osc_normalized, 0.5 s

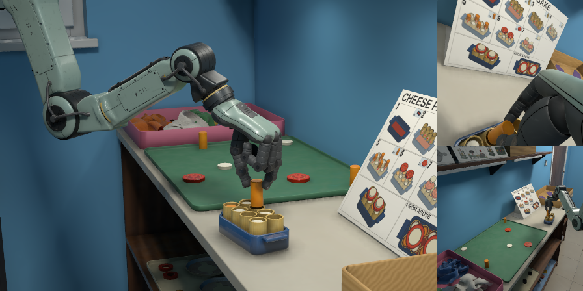R 275 -530 118, 0 0 -100, 40 -92 0, 9, tips 20 35 148, 21 74 150, 8 53 76, -13 51 67. Base. Camera -686 -1455 501, 66 71 -23, 73 -68 -2

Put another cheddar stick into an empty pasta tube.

[0.001, 0.003, -0.037, 0.000, 0.000, 0.000, 1.00, 0.000, 0.000, 0.000, 0.000, 0.000, 0.000, 0.000, 0.000, 0.000, 0.000, 0.000, 0.000, 0.000, 0.000, 0.000]
